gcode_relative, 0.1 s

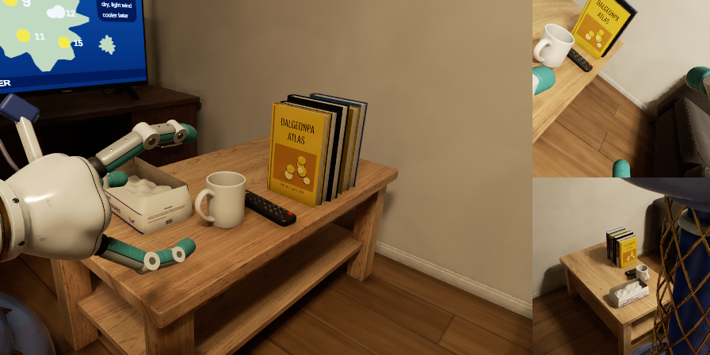R 297 -460 227, 97 14 -18, 17 -98 12, 118, tips 0 -68 146, 58 33 147, -58 33 147. Camera 79 -783 401, 72 58 -38, 65 -76 5

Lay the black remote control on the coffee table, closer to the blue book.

G91 G1 X12.8 Y5.0 Z7.4 A-2.2 B1.0 C2.7 S101.2
M100 (thumb) 0.0 1.1 -0.3
M100 (index) -2.5 -2.3 -0.3
M100 (middle) 2.5 -2.3 -0.3
